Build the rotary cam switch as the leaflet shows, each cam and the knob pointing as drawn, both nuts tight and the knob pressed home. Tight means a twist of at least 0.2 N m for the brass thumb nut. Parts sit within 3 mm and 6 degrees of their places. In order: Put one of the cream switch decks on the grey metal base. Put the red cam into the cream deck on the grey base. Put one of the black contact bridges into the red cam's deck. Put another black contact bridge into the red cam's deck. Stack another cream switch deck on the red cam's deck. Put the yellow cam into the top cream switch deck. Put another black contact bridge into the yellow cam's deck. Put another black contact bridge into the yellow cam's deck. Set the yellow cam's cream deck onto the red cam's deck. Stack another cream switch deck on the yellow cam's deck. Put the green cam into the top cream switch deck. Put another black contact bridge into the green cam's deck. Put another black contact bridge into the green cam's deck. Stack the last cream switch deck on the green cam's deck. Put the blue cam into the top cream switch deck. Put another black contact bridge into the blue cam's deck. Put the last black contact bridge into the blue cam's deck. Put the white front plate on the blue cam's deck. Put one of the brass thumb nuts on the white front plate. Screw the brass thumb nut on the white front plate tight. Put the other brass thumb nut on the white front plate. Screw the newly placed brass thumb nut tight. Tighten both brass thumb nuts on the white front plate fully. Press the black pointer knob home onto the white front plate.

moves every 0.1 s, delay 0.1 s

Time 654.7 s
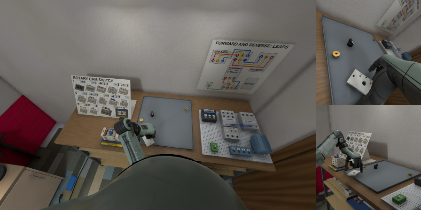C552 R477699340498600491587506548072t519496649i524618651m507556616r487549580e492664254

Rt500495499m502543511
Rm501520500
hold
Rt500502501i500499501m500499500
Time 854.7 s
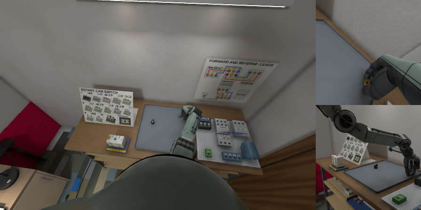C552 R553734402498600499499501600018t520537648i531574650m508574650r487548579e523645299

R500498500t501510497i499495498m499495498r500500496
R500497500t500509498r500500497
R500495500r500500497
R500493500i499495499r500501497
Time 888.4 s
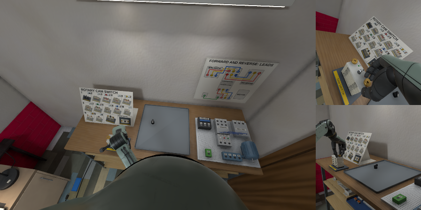C552 R432708340499600499459501591031t519531649i531581650m508581650r487549579e497664244

R501500500500482501500
R501500500500482501500
R501500501500482500500
R500500501500482500500
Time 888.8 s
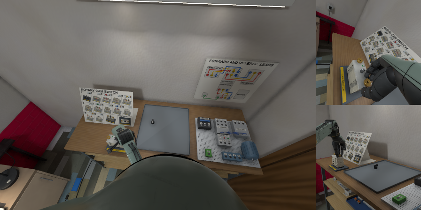C552 R432708340499600499438500578031t519531649i531581650m508581650r487549579e497664245

R500500500500482500500
R500500500500482500500
R501500500500482500500
R501500501500482500500
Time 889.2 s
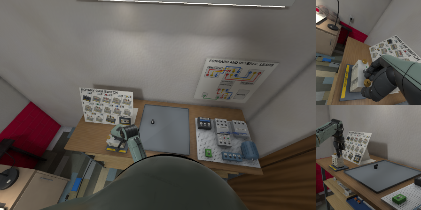C552 R432708340500600499416500555031t519531649i531581650m508581650r487549579e495664249

R500500501500482500500
R500500500499482500500
R501499501499482500500
R501500500499483500500
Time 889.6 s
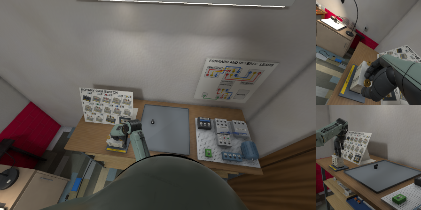C552 R432708340500600499405500533031t519531649i531581650m508581650r487549579e494664254

R500500500500483500500
R500500500500483500500
R500500501499483500500
R500500501499483500500
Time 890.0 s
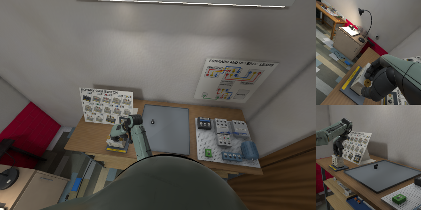C552 R432708340500600499400500506031t519531649i531581650m508581650r487549579e492663261

R500501501500484500500
R500501501500484500500
R500501500499484499500
R500501500499484499500
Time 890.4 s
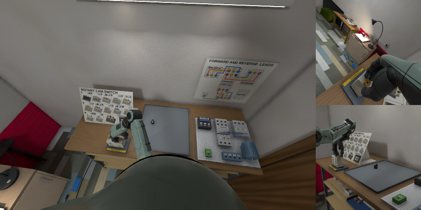C552 R432708340500600499402500478030t519531649i531581650m508580649r487549579e488660271

R500501500500485500500
R500500500500485500500
R500499500500485499500
R500500501500486499500
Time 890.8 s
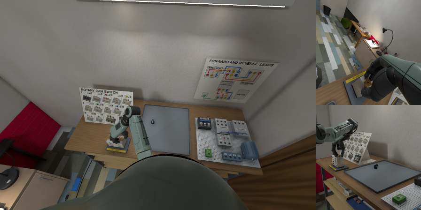C552 R432708340501600499411500455031t519531649i531581650m508581650r487549579e486658277

R500500500499487500500
R500500500499487500500
R500500500500487500500
R500500501500487500500
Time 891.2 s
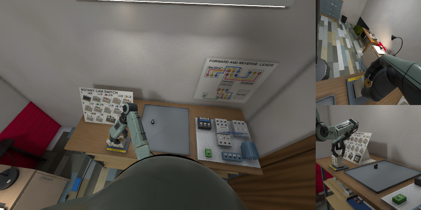C552 R432709340501600499420500440031t519531649i531581650m508581650r487549579e484656281

R500500500500488500500
R500500500500489500500
hold
R500500501500498499500
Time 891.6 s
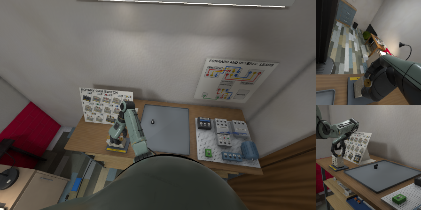C552 R432709340501600499432500427031t519531649i531581650m508581650r487549579e481654286

hold
R500500500500500500500
hold
hold
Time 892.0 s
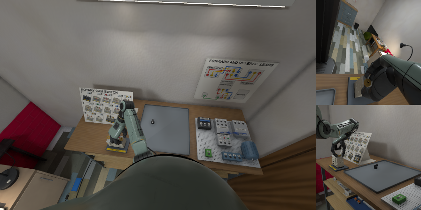C552 R432709340501600499432500426031t519531649i531581650m508581650r487549579e481654286

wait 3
Rt501502499
Rt501506499i500498500m500498500r500500499
Rt500502500i500499500m500499500r500500501
Rt500503500i500496500m500496500
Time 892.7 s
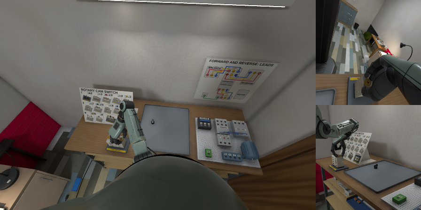C552 R432709340501600499432500427026t520535648i531580650m508580650r487549579e481654286

Rt500503500i500495500m500495500r500500501
Rt500504500
Ri500495500m500495500
Rt500499500i500495500m501500500
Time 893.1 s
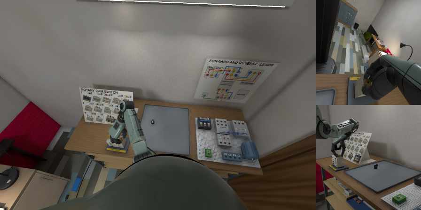C552 R432709340501600499432500427019t520537649i531575650m508576650r487549580e481654286

R500500500500503500500t500504499i500498499m500498499r500500499
R500500500500507500500t501511497i499495498m500494498r500500496
R500500500500510500500t501514497i499495498m499493498
R501500500500512500500t500509498i499496499m500495499r500500496
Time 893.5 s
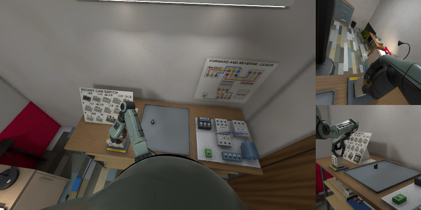C552 R432709340501600499426500433014t520540648i530572649m508574650r487549577e482655284

R501500500500513500500m500495498r500500497
R500500499500513500500r500500497
R500500499500513500500t501509497r500500497
R500500500500513500500i500496499r500501497
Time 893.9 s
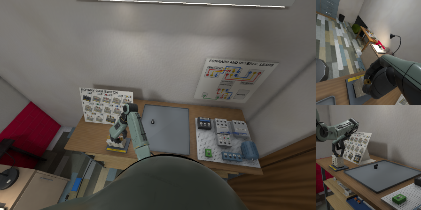C552 R432709340501600499414500449014t519540648i530572649m508574650r487549573e485657279

R500500500500514500500t502510497m499494498r500501497
R500500499501514501500r500501497
R500500499501514501500t502510497r500501497
R500500499500515500500t502512497i499495499m500493498
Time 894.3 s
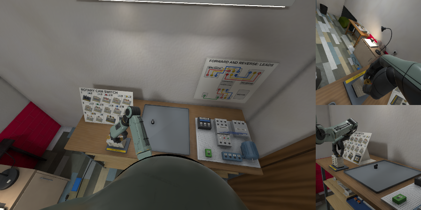C552 R432709340500600499406500466013t519540648i531571649m507573650r487550570e487659275

R500500499500515500500t503513496i498494498m500493497r500501498
R500500499500515500500r500501499
R500500499500516500500
R500500499500516500500i499494498
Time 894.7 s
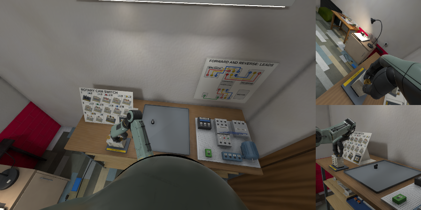C552 R432709340500600498401500490013t519540648i530571649m508573650r487551568e489661268

R500499499501516500500
R500500499501516500500
R500500499500516500500
R500499499500517500500
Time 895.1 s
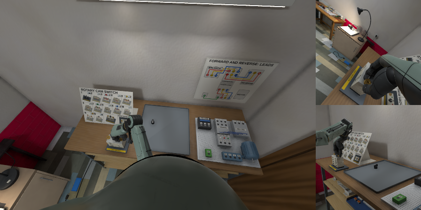C552 R432709340500600499401500515013t519540648i531571649m508573649r487551568e492663261

R500500499500517500500
R500500499500517500500
R500499499501517500500
R500499499501517500500
